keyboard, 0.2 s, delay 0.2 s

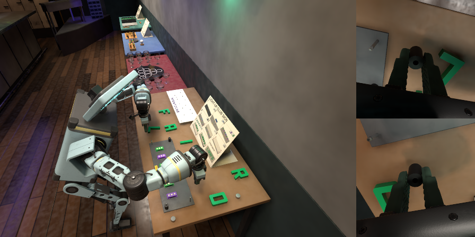R 82 916 617, 1 100 0, -27 0 96, 19. L -249 913 1039, -1 100 0, -26 0 96, 19. Base. Camera 1018, -1 62 78, 100 2 0

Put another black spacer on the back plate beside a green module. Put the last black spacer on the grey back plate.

R> a12 f1 s27 x19 L> d16 f2 s23 x17
